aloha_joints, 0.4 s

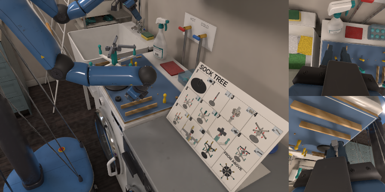R joints 25 17 72 30 -107 39, 477 -288 931, -7 56 -83, -88 -43 -22, 11. L joints -9 32 89 -2 -89 4, 705 122 1149, 52 -6 -85, -8 -100 1, 26. Torso joints 830. Base. Camera 171 -1037 1570, 35 70 -62, 90 -45 0
[-0.158, 0.560, 1.555, -0.028, -1.561, 0.071, 0.28, 0.445, 0.294, 1.261, 0.519, -1.866, 0.679, 0.12, 0.830, 0.000, 0.000, 0.000]

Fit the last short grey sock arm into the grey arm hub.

[-0.158, 0.560, 1.555, -0.027, -1.561, 0.071, 0.28, 0.369, 0.189, 1.549, 0.361, -1.939, 0.260, 0.00, 0.830, 0.000, 0.000, 0.000]
